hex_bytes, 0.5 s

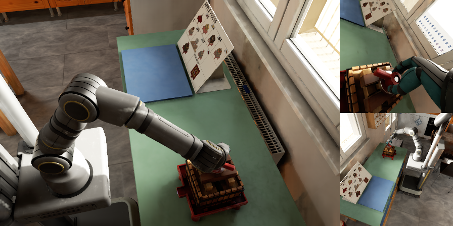R 155 756 410, 0 100 1, 68 0 73, 31, tips 8 17 104, 19 58 106, 4 62 105. Base. Camera 987, 1 78 63, 100 -1 0

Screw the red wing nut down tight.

7FC7FF80180080080042783373F8047F68FD7FA8018CD803800800800
